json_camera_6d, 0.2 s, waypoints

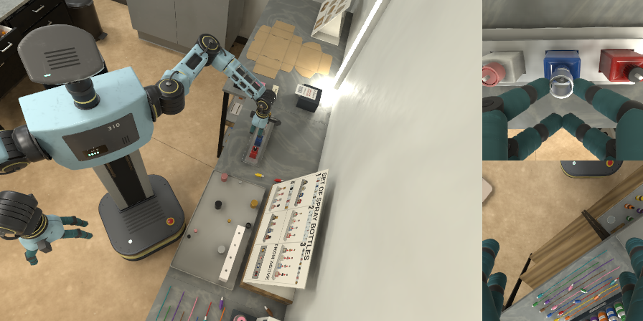R -467 209 741, -13 50 86, 85 -40 35, 112, tips 19 -66 131, 19 66 131, -19 66 131, -19 -66 131. L 74 -136 1360, -13 49 86, -34 79 -51, 16, tips 18 15 131, 19 -18 131, -19 -7 127, -19 7 127. Base. Camera 1198, 13 -50 -86
{"right": {"position": [-0.467, 0.209, 0.741], "rotation": [-0.516, -0.773, 0.369, 0.847, -0.397, 0.354], "gripper": 0.112, "thumb": [0.019, -0.066, 0.131], "index": [0.019, 0.066, 0.131], "middle": [-0.019, 0.066, 0.131], "ring": [-0.019, -0.066, 0.131]}, "left": {"position": [0.074, -0.136, 1.360], "rotation": [0.930, 0.361, -0.064, -0.342, 0.791, -0.508], "gripper": 0.016, "thumb": [0.018, 0.015, 0.131], "index": [0.019, -0.018, 0.131], "middle": [-0.019, -0.007, 0.127], "ring": [-0.019, 0.007, 0.127]}, "base": [0.000, 0.000, 0.000]}

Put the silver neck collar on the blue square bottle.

{"right": {"position": [-0.467, 0.209, 0.741], "rotation": [-0.516, -0.773, 0.369, 0.847, -0.397, 0.353], "gripper": 0.112, "thumb": [0.019, -0.066, 0.131], "index": [0.019, 0.066, 0.131], "middle": [-0.019, 0.066, 0.131], "ring": [-0.019, -0.066, 0.131]}, "left": {"position": [0.074, -0.132, 1.367], "rotation": [0.931, 0.360, -0.065, -0.341, 0.791, -0.507], "gripper": 0.002, "thumb": [0.018, 0.007, 0.128], "index": [0.019, -0.003, 0.125], "middle": [-0.019, -0.005, 0.126], "ring": [-0.019, 0.005, 0.126]}, "base": [0.000, 0.000, 0.000]}
